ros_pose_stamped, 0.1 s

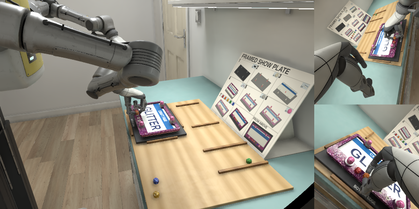R 449 122 47, 1 0 -100, 98 18 1, 3, tips 18 39 122, 18 68 123, 7 49 68, -11 47 60. L 431 387 211, 0 0 -100, -71 71 0, 18, tips 16 -27 122, 17 -75 124, 7 -47 80, -11 -43 72. Base. Camera 364 -862 500, 17 91 -39, 98 -21 -7
right_pose: {position: {x: 0.4492, y: 0.1222, z: 0.0472}, orientation: {x: 0.640, y: 0.768, z: 0.003, w: 0.003}}
right_gripper: {position: 0.0032}
right_thumb: {thumb_x: 0.0178, thumb_y: 0.0391, thumb_z: 0.1219}
right_index: {index_x: 0.0181, index_y: 0.0684, index_z: 0.1231}
right_middle: {middle_x: 0.0069, middle_y: 0.0487, middle_z: 0.0675}
right_ring: {ring_x: -0.0107, ring_y: 0.0469, ring_z: 0.0603}
left_pose: {position: {x: 0.4306, y: 0.3868, z: 0.2114}, orientation: {x: 0.384, y: -0.923, z: -0.001, w: 0.002}}
left_gripper: {position: 0.0181}
left_thumb: {thumb_x: 0.0157, thumb_y: -0.0265, thumb_z: 0.1221}
left_index: {index_x: 0.0174, index_y: -0.0747, index_z: 0.1240}
left_middle: {middle_x: 0.0065, middle_y: -0.0470, middle_z: 0.0803}
left_ring: {ring_x: -0.0107, ring_y: -0.0431, ring_z: 0.0716}
base: {forward: 0.0000, left: 0.0000, turn_left: 0.000}

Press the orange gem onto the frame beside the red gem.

right_pose: {position: {x: 0.4488, y: 0.1219, z: 0.0450}, orientation: {x: 0.640, y: 0.768, z: 0.003, w: 0.002}}
right_gripper: {position: 0.0000}
right_thumb: {thumb_x: 0.0163, thumb_y: 0.0441, thumb_z: 0.1204}
right_index: {index_x: 0.0191, index_y: 0.0614, index_z: 0.1211}
right_middle: {middle_x: 0.0069, middle_y: 0.0489, middle_z: 0.0676}
right_ring: {ring_x: -0.0107, ring_y: 0.0470, ring_z: 0.0603}
left_pose: {position: {x: 0.4308, y: 0.3867, z: 0.2114}, orientation: {x: 0.384, y: -0.923, z: -0.002, w: 0.002}}
left_gripper: {position: 0.0180}
left_thumb: {thumb_x: 0.0154, thumb_y: -0.0267, thumb_z: 0.1220}
left_index: {index_x: 0.0166, index_y: -0.0744, index_z: 0.1235}
left_middle: {middle_x: 0.0065, middle_y: -0.0471, middle_z: 0.0810}
left_ring: {ring_x: -0.0107, ring_y: -0.0431, ring_z: 0.0717}
base: {forward: -0.0001, left: -0.0002, turn_left: 0.000}
